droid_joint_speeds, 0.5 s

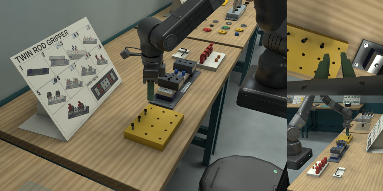R joints -56 45 78 0 56 33, 416 417 92, 0 0 -100, 40 -92 0, 22. Torso joints 501. Base. Camera 53 1173 616, 39 -75 -53, -88 -47 1

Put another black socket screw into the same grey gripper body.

[-0.06, 0.18, -0.15, -0.01, -0.03, -1.04, 0.80, 0.000, 0.000, 0.000, 0.000]
